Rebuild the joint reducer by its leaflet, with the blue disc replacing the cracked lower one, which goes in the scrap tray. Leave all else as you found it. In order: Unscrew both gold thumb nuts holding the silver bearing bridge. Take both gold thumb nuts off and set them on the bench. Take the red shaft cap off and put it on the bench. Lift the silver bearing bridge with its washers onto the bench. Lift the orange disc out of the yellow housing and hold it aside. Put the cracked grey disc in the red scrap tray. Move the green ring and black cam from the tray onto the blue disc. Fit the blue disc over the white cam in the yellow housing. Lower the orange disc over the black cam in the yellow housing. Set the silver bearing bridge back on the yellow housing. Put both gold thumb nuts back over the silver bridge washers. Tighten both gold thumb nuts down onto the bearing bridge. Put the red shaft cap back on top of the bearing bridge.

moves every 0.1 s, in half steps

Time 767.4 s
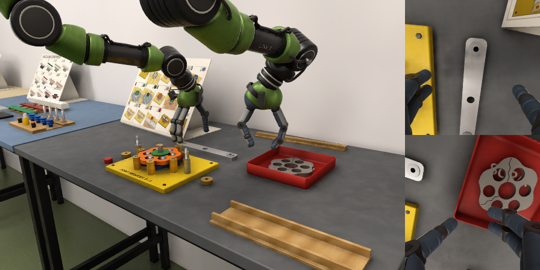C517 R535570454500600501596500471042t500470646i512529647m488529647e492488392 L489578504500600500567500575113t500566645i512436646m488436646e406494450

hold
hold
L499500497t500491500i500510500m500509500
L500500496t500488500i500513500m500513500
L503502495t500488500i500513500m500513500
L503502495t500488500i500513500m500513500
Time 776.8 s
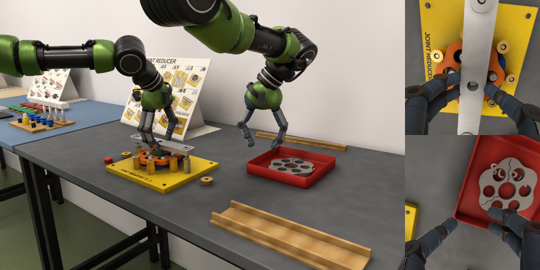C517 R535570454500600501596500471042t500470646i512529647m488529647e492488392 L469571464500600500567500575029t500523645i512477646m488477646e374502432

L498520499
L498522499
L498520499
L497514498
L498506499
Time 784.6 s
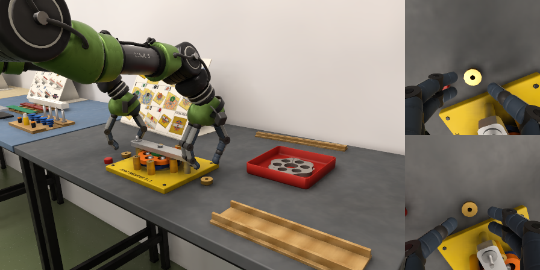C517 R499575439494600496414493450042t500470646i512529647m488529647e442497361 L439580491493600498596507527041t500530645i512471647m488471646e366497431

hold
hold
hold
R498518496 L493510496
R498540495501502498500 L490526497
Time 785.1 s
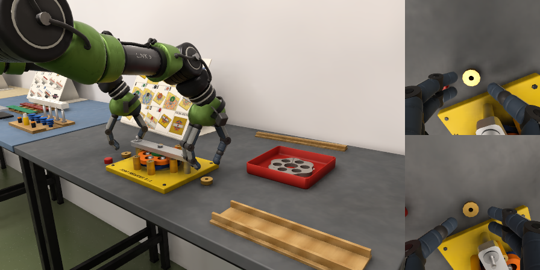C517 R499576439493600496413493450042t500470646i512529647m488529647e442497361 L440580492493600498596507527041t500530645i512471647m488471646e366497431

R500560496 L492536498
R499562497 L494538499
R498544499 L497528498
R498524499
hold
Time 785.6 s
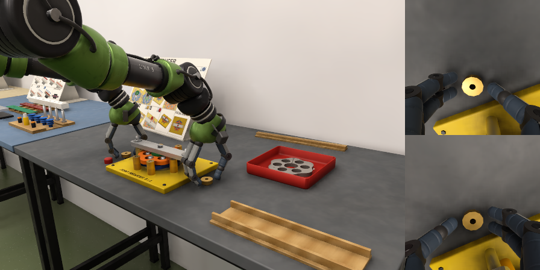C517 R499586439494600496413493451042t500470646i512529647m488529647e444496364 L439587492493600498596507527041t500530645i512471647m488471646e368496432

hold
hold
hold
hold
hold
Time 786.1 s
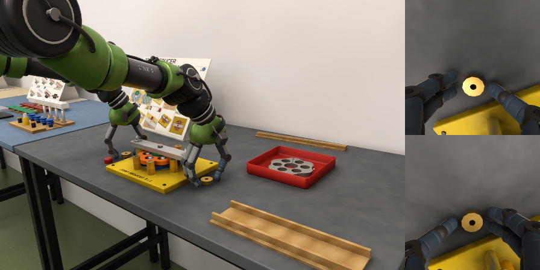C517 R499586438494600497413493451042t500470646i512529647m488529647e444496364 L439587491493600498596507527041t500529645i512471647m488471646e368496432

R499498497
R501498498 L498498499t500501501
hold
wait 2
Rt500505500i500495500m500496500 Lt500496500i500504500m500504500
Rm500495500 Lt500495500i500505500
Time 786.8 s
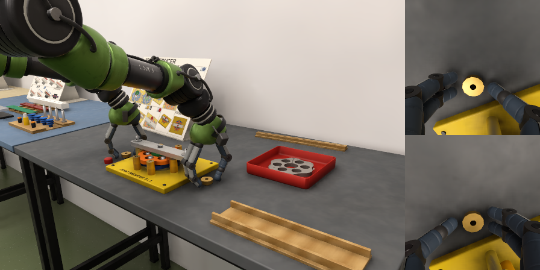C517 R500586438494600497413493451041t500471646i512528647m488529647e444496364 L439587491493600498596507527040t500529646i512472647m488472646e368496433

Rt500505500i500494500m500495500 Lt500494500i500505500m500504500
Rt500505500i500494500m500495500 Lt500495500i500505500m500504500
Rt500505500i500494500m500495500 Lt500495500i500505500m500504500
Rt500505500i500494500m500495500 Lt500495500i500505500m500504500
Rt500505500i500494500m500495500 Lt500495500i500505500m500504500
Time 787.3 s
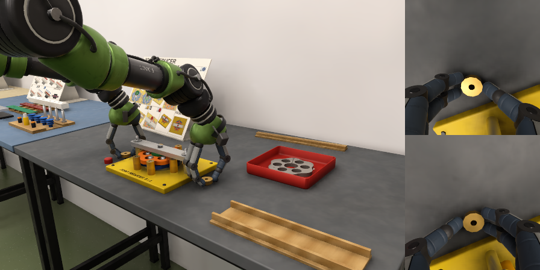C517 R500586439494600497413493451025t500479646i512520647m488521647e444496364 L439587491493600498596507527026t500522646i512479647m488478646e368496433

Rt500501500i500494500m500495500 Lt500499500i500505500m500504500
Rt500503499i500497499m500498499 Li500500499m500504501
R499500497t500508497i500495498m500495498 Lt500498499i500502499m500499500
R499500497t500512495i500493496m500493497 Lt500493498i500504499m500502499
Rt500512496i500492497 Lt500489497i500508498m500505498
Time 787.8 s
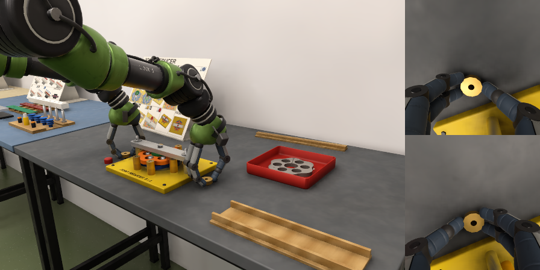C517 R500587438494600497413493451021t500481645i512518647m488519647e444496364 L439587491493600498596507527022t500520646i512480647m488480646e368496433

R499494497i500491497m500492497 L498496499t500488496i500510497m500508497
R497476498m500491497 L498478499
R498454499 L498456499i500511497
R498428499 L499430497
R498412499500498500500 L499412497t500491497i500509497m500507498
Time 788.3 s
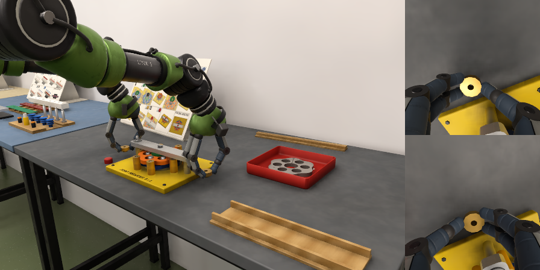C517 R500579438494600497413494451021t500481645i512518647m488519646e443497362 L439580492493600498596507527021t500519645i512481647m488481646e366497431

R490402506500494500500 L507402492
R478404515500488500500 L516404484
R458426534500474500500 L539426464500498500500t500490497i500510497m500508498
R440456549500462500500 L557454447
R437482550499462502500 L559480444500496500500
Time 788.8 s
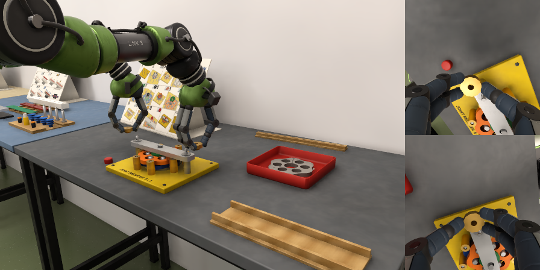C517 R493565444495600496421494439021t500481645i512518647m488519646e440498360 L445565486493600498596507528021t500519645i512481647m488481646e365498428

R446496543500468500500 L552494453t500490496
R465502526500480500500 L532500468
L517500482
hold
hold
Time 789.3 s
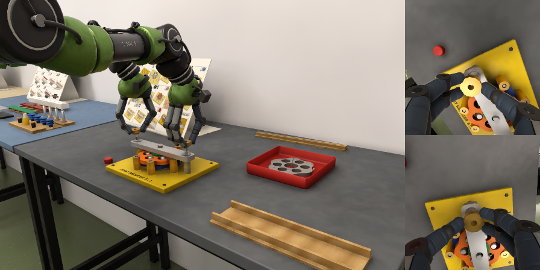C517 R487565448495600495428493430021t500481645i512518647m488519646e439498362 L450565481493600498596507529021t500519645i512481647m488481646e367497427

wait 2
R500498500 L502500501
R501500503499500502500 L504502500
R501506503 L504508500
R500512500 L501512498
R498516499 L498516499
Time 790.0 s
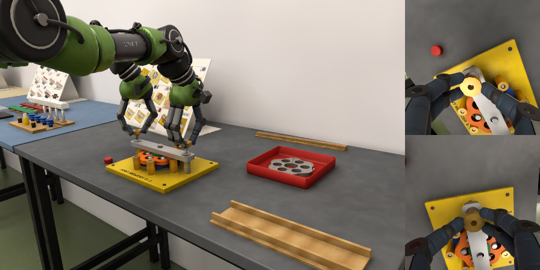C517 R488566449495600495429493430021t500481645i512518647m488519646e439497363 L451567481493600498596507529021t500519645i512481647m488481646e368497427

R499518497 L498518499
hold
hold
hold
Lt500492497i500509497m500507497
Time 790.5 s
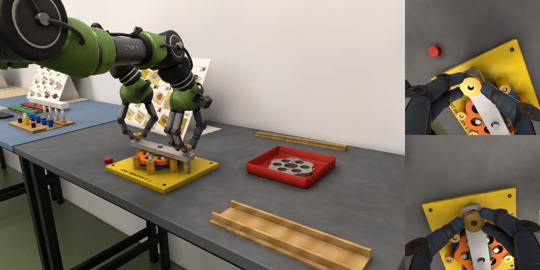C517 R488569449495600495429493430021t500481645i512518647m488519646e440497363 L451569481493600498596507529021t500519645i512481647m488481646e368497427

Lt500493498i500508498m500506498
hold
R499498497500504500500 L498498499500504500500
R499498497500528500500 L499500497500528500500t500492498
R500498496500558500500 L499500497500560500500t500493498
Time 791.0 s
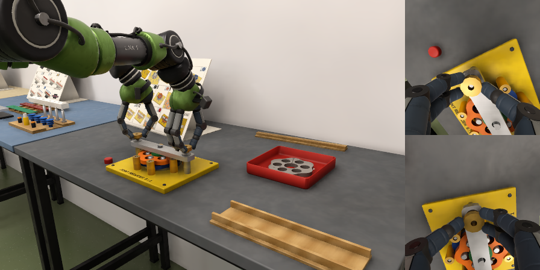C517 R488569449494600495426492433021t500481645i512518647m488519646e440497363 L451569481493600498596507525021t500519645i512481647m488481646e369497428

R500498496500596500500 L498500496500598500500t500492498
R498498495500626500500 L498500496500626500500t500491497i500509497m500506498
R498498495498646499500 L498500496498646499500t500490497m500507498
R498498495499654497500 L498500495498654499500t500489496i500509497
R498498496499658497500 L498498496497658498500
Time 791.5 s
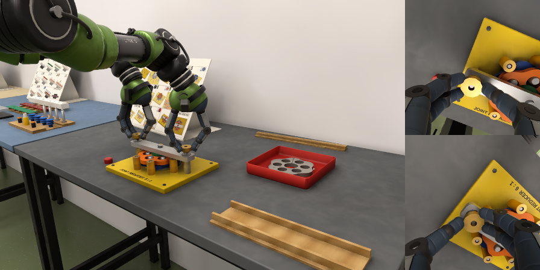C517 R488569448491600501401491507021t500481645i512517646m488519646e441494371 L451569481493600505585509448021t500520646i512482647m488482646e374494434

R498498496499658497500 L496498495497660498500
R497498498498658499500 L495498497496660500500
R497498498496658500500 L495498497497660501500
R498498499497658501500 L495498497497658501500
R498498499497658501500 L495498497497658501500
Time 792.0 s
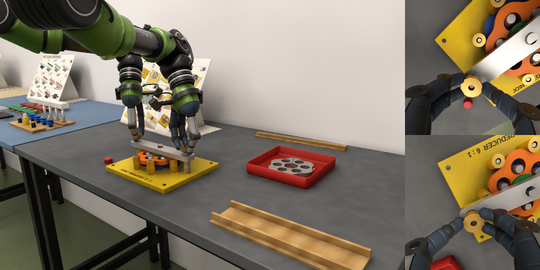C517 R487569448497600508459492591021t500481645i512517647m488519646e448486384 L450569481501600508494508401021t500520645i512482647m488482646e386486443

R497498501497658501500 L496498500498658503500
R497498501499658502500 L496498500498660503500
R497498501499658502500 L496498500500660504500
R499498502501658503500 L496498500501660503500
R499498502501658503500 L497498501501660503500
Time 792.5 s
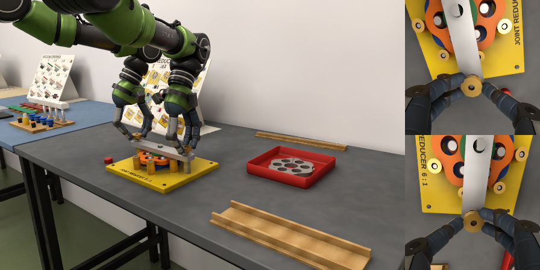C517 R487569449506600506560492579021t500481645i512517646m488519646e455481388 L450569481508600503410508458021t500520645i512482647m488482646e394481443

R501498503501658503500 L496498502502658504500
R501498503502660501500 L496498502502658504500
R502498504502660501500 L499498502503660502500
R503498502503660502500 L499500502503660502500
R503498502503660502500 L499500502503660502500
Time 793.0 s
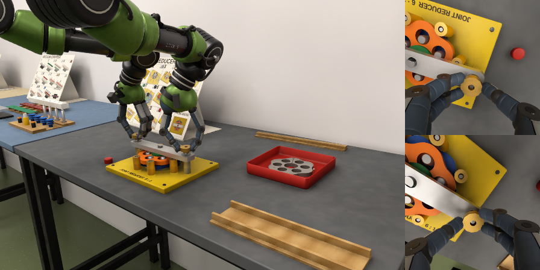C517 R487569449508600497599492485021t500480645i512517646m488518646e454488378 L450569482507600494420509560021t500519645i512482647m488482646e388488434

R504498500504660500500 L499500502504658500500
R504498500504660500500 L502498501504658500500
R504498500504660498500 L502498501503658499500
R503498499504656498500 L503500499504656498500
R503498499505640498500i500493498m500494498 L503500499504640498500
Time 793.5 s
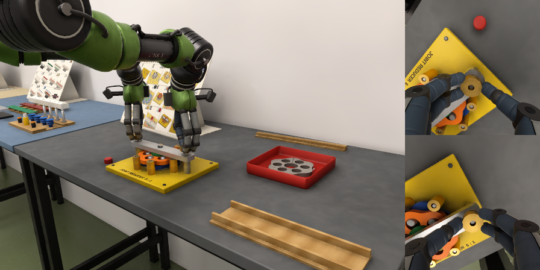C517 R487569449502600490533490406021t500479646i512516646m488518646e446495366 L451569482498600491515509599021t500519645i512482647m488482646e375495427

R503498499506616497500 L501498498505616496500
R503498499506578497500 L500498500504576498500
L500498500502542497500
hold
hold
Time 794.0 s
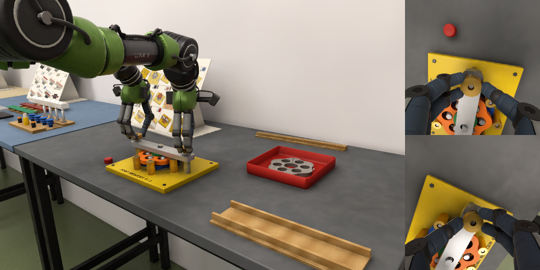C517 R487569449498600493481493402021t500480645i512517647m488519646e442497362 L451569482495600495563507578021t500519645i512481647m488481646e370497426

Lt500490497m500508497
hold
Rt500509497i500494498m500494498 Lt500493498i500507498m500506498
Rt500503499i500498499m500498499 Lt500498499i500503499m500502499
R501496498500496500500t500499500i500501500m500501500 L498498499500494500500t500501500i500499500m500499500
R498496499500472500500t500498500i500502500m500502500 L497498498500470500500t500502500i500498500m500498500
R497498498498440499500t500497500i500503500m500503500 L497498498500440500500t500503500i500497500m500497500
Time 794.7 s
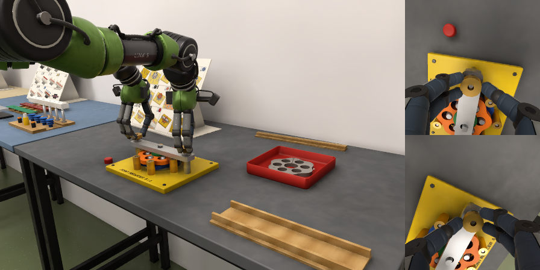C517 R488569449498600493484493402024t500478646i512519647m488520646e442497362 L451569482496600495560507580024t500521645i512479647m488479646e370497426

R497498498498402499500t500496500i500504500m500504500 L495500497500402500500t500504500i500496500m500496500
R495500497500374500500t500494500i500507500m500505500 L497500498500372500500t500506500i500495500m500495500
R496498500502356501500m500503500 L498498499500354500500t500505500m500497500
R496498500503346502500t500498500 L497496501502346501500t500503500
R496496502502342504500 L497496501503344502500
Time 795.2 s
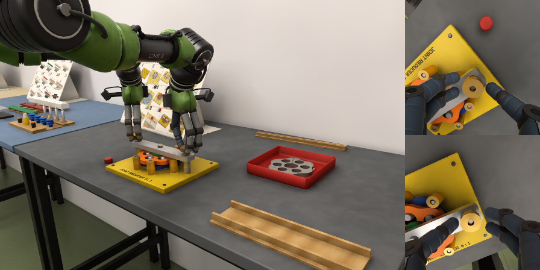C517 R487569448505600493560491421036t500472646i512525647m488525646e447494368 L450570481502600492484509598036t500527645i512474647m488475646e378494428

R497496501501342503500t500501500 L497496501503342502500
R497496501501342503500 L496496500501342503500t500499500
R497496498499342502500 L497496498501342503500
R496496495499342502500 L495496497499342502500
R496496495499342502500 L495496497499342502500
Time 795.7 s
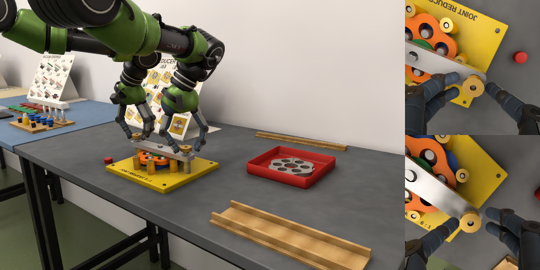C517 R488569449509600502598491516036t500473646i512526647m488525646e455486381 L451570481508600498406508532035t500527645i512474647m488475646e391485436

R496496495496342502500 L496496495499342502500
R496496495497342501500 L496496495496342502500
R498496496496342500500 L496496495496342502500
R498496495497342498500 L496496495497342501500
R499496497497342498500 L498496496497342501500
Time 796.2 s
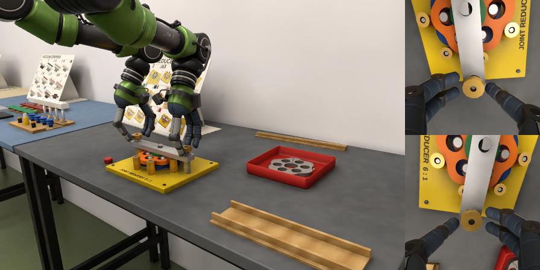C517 R488569449502600508533492594036t500473646i512526647m488525646e454481389 L451570481505600506427508432035t500527645i512474647m488475646e394480444

R498496495498342499500 L498496496498342499500
R500496496498342499500 L498496496497340498500
R500496496499342497500 L498498495497340498500
R501498498499342497500 L500498496497342498500
R501498498499340497500 L500498496499342497500
